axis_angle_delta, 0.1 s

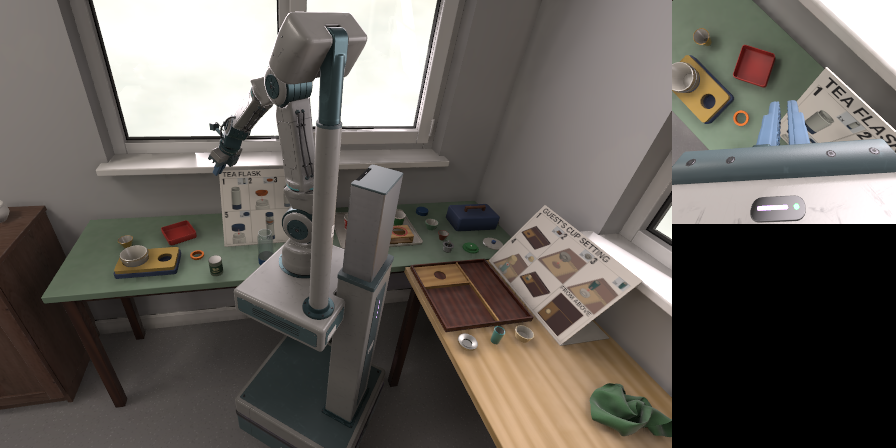R 509 -120 305, 52 -2 -85, -3 -100 0, 8. Base. Camera -393 771 917, 34 -75 -56, -89 -46 7

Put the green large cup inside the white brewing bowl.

position: -3.5 -6.5 1.8; rotation: -0.07 0.10 -0.99 6.0; gripper: 0.9
base: 0.0 0.0 0.0
